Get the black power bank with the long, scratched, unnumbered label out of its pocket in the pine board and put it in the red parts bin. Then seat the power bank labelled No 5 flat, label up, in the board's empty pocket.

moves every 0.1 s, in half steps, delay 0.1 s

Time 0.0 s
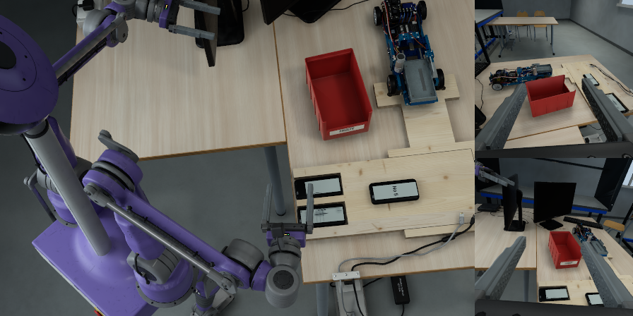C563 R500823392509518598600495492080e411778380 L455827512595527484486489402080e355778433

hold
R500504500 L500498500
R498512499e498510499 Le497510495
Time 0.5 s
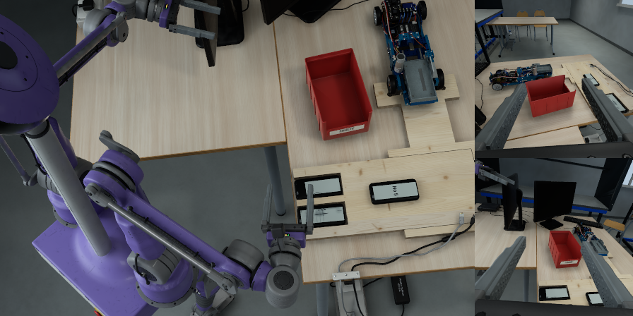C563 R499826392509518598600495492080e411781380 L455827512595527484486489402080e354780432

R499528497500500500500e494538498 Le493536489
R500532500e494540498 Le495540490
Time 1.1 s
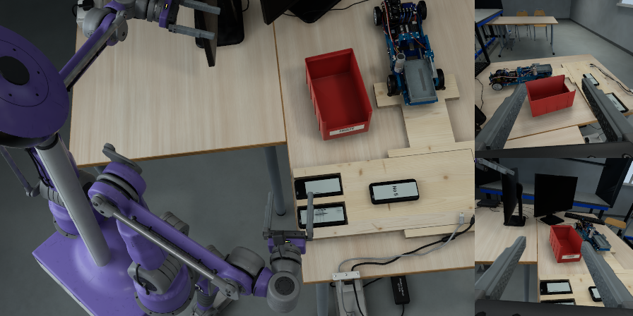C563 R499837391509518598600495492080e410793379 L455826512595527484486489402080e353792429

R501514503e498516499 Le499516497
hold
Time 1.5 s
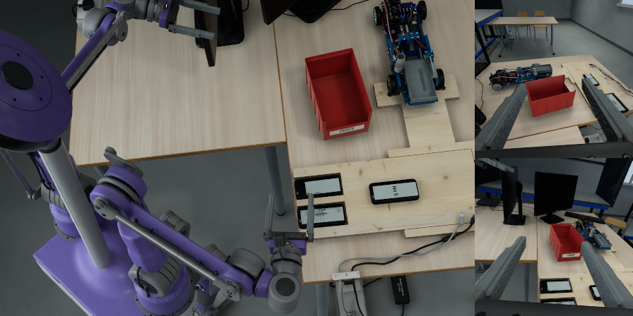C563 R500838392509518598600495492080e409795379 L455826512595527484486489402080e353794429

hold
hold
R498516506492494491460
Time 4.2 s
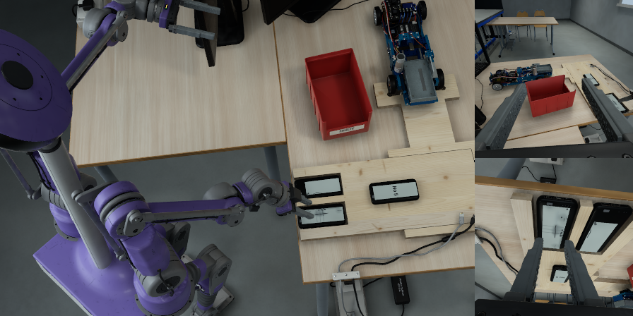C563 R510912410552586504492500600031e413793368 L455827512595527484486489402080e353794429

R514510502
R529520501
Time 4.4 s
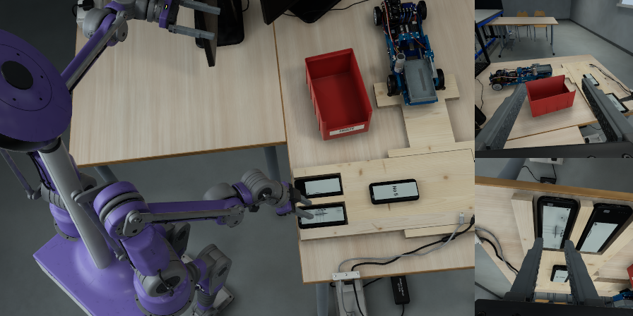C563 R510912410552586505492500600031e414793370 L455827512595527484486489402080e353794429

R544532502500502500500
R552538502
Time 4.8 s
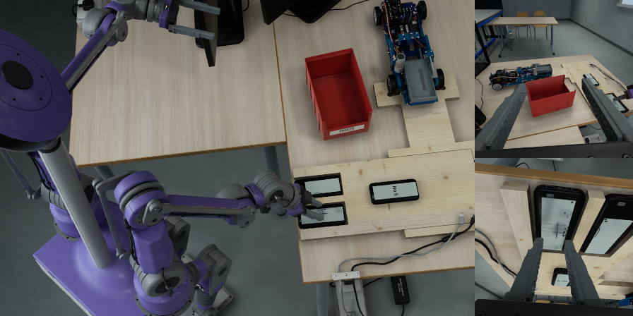C563 R520919410552586504493500600031e427796377 L455827512595527484486489402080e353794429

R512522502
R504516501
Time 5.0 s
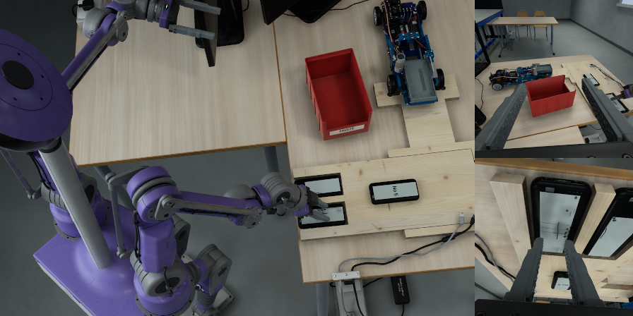C563 R522922410552586504493500600031e431797379 L455827512595527484486489402080e353794429

R490510499
R478506497
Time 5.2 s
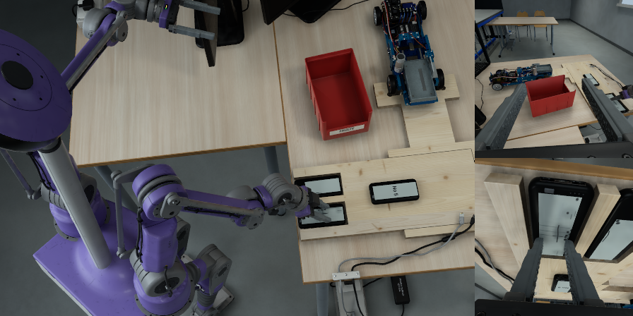C563 R522923411552585504493500600031e431797379 L455827512595527484486489402080e353794429

R467506498
R461506496
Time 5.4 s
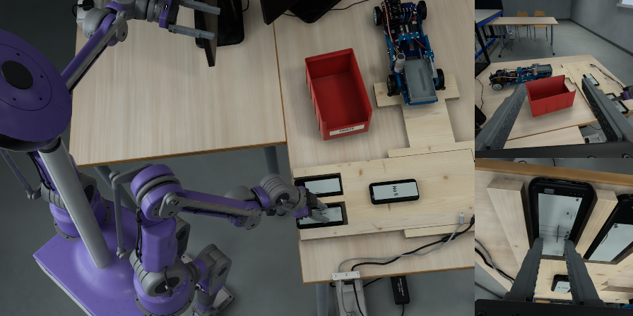C563 R519923410552585504493500600031e429797379 L455827512595527484486489402080e353794429

R459506497
R461506498
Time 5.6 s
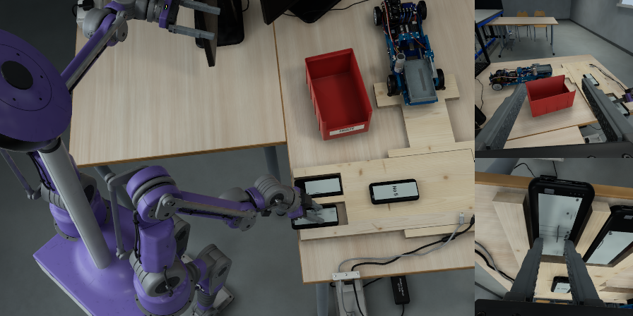C563 R515923410552585504493500600031e427796377 L455827512595527484486489402080e353794429

R465506497
R472506497
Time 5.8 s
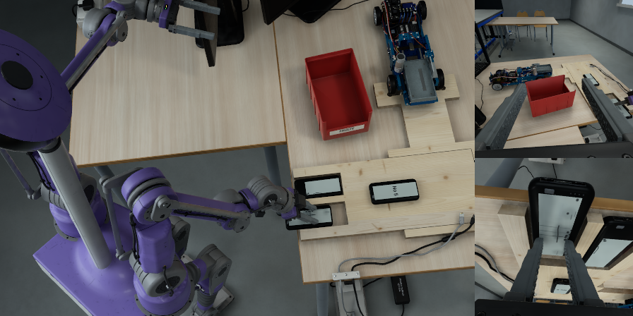C563 R511923410552585504493500600031e425795376 L455827512595527484486489402080e353794429

R482506498
hold
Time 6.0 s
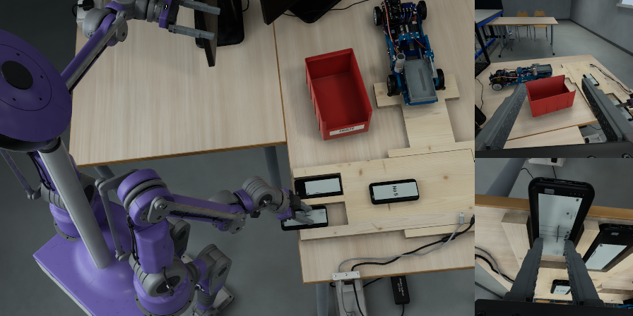C563 R509923409552585504493500600031e424795376 L455827512595527484486489402080e353794429

hold
hold
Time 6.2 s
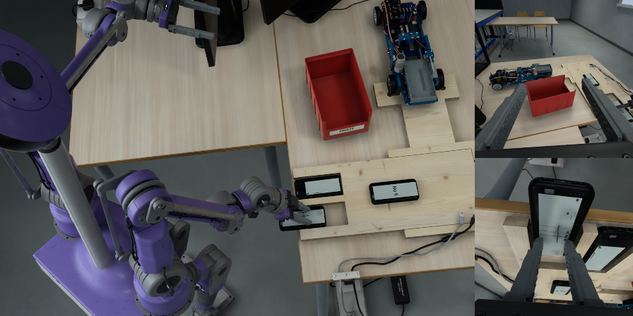C563 R508923409552585504493500600031e424795376 L455827512595527484486489402080e353794429

R494496498
R488486498499502502540
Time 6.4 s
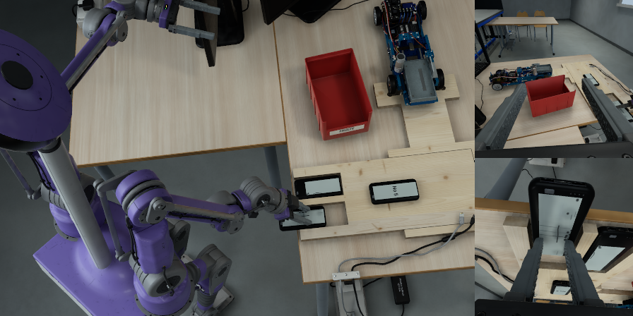C563 R508922409552585504493500600031e423795375 L455827512595527484486489402080e353794429

R481482500499502502540
R473486500500502500540
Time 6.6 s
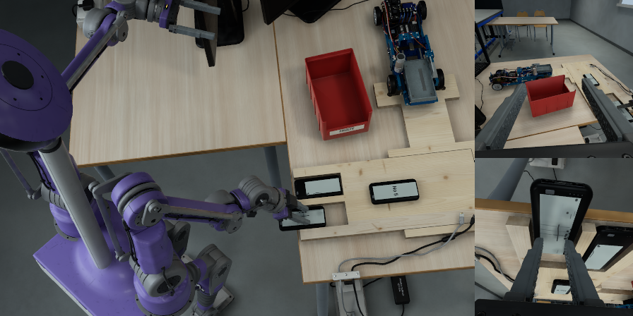C563 R506920409551586503494500600035e420794373 L455827512595527484486489402080e353794429

R469494498500500500540
R469500498500500500531
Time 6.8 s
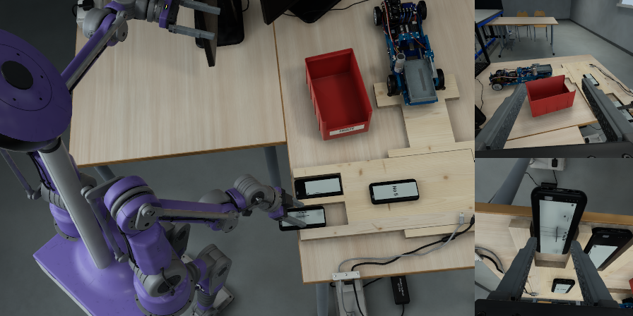C563 R503920409552586503494500600063e417794371 L455827512595527484486489402080e353794429

R471506499
R473512500
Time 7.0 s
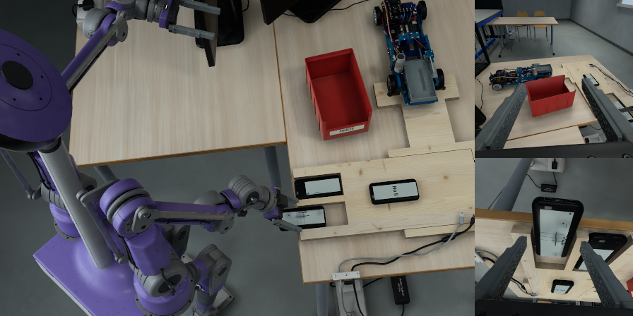C563 R499920409552585503494500600080e416794370 L455827512595527484486489402080e353794429

R484520499
R494526500
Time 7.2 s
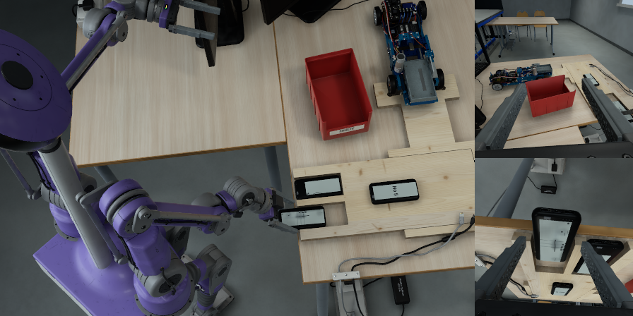C563 R497922409552585503494500600080e417794371 L455827512595527484486489402080e353794429

R500528500
R502526501
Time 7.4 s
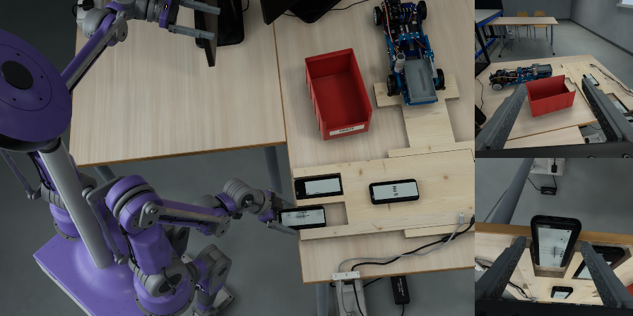C563 R497925409552585503494500600080e421794374 L455827512595527484486489402080e353794429

R503514499
hold
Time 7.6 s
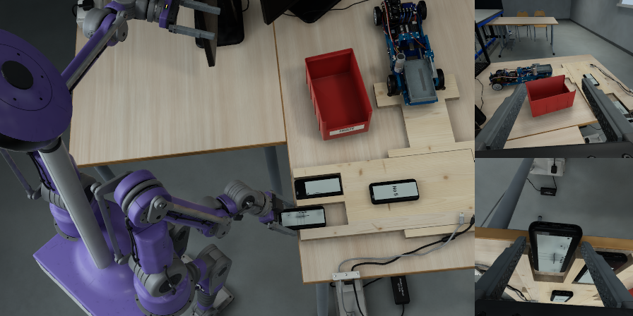C563 R497927409552585503494500600080e423795376 L455827512595527484486489402080e353794429

R500500500
hold
hold
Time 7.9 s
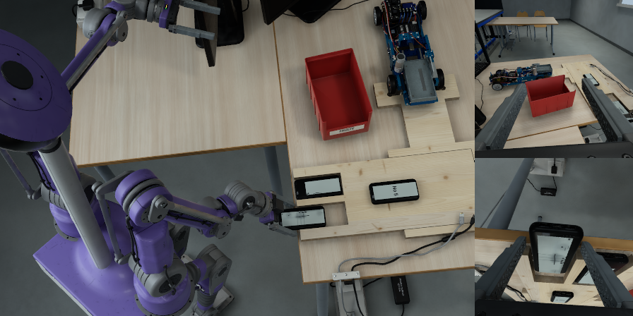C563 R497927409552586503494500600080e423795376 L455827512595527484486489402080e353794429

hold
R500500500500502500475
hold
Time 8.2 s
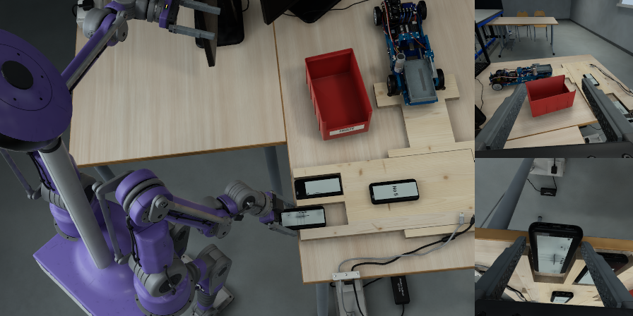C563 R497927409552586503494500600080e423795376 L455827512595527484486489402080e353794429

hold
hold
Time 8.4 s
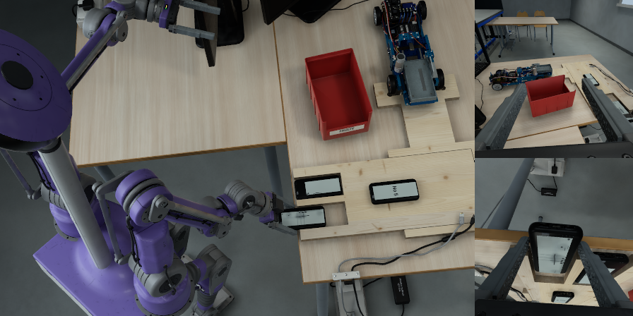C563 R497927409552586503495500600066e424795376 L455827512595527484486489402080e353794429

hold
hold
R500494500
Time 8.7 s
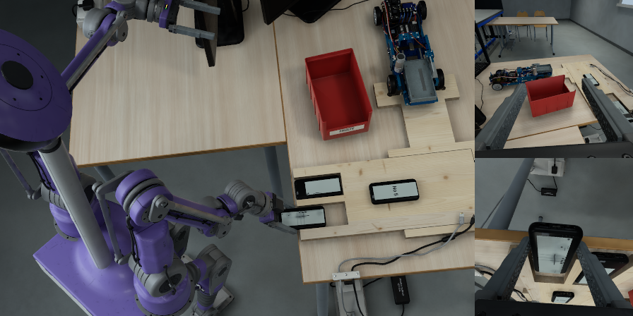C563 R497927409552586503495500600066e424795376 L455827512595527484486489402080e353794429

R500482500
R500470500
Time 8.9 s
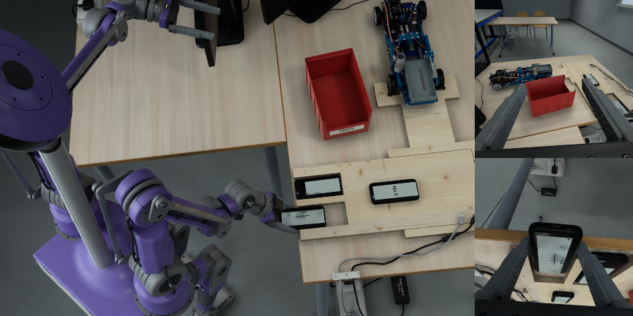C563 R498926409551586503495500600066e421795374 L455827512595527484486489402080e353794429

R503458499
R508456501
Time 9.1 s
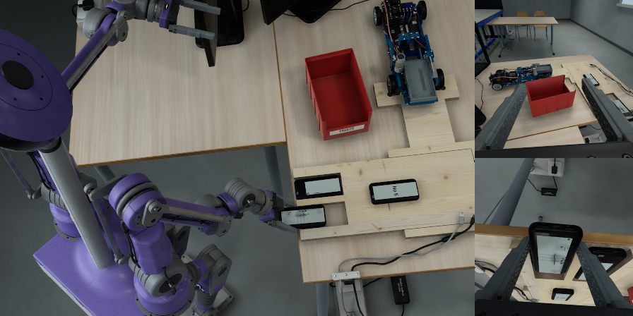C563 R498923409551586503495500600066e416794370 L455827512595527484486489402080e353794429

R516462501
R516476501
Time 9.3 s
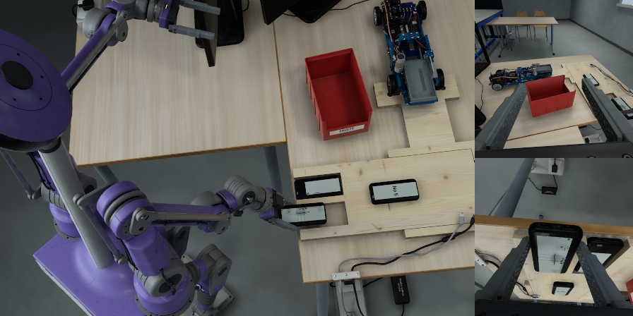C563 R499918409551586503495500600066e412793367 L455827512595527484486489402080e353794429

R510490501
hold
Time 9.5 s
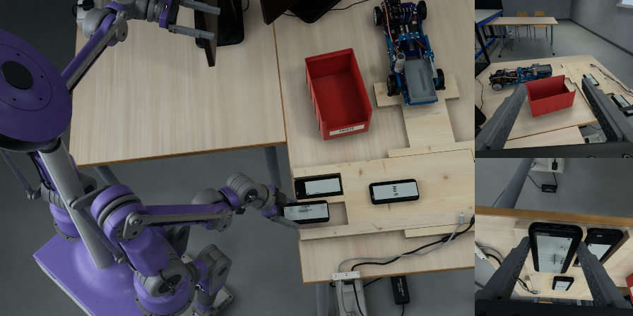C563 R500916409551586503495500600066e411793367 L455827512595527484486489402080e353794429

hold
hold
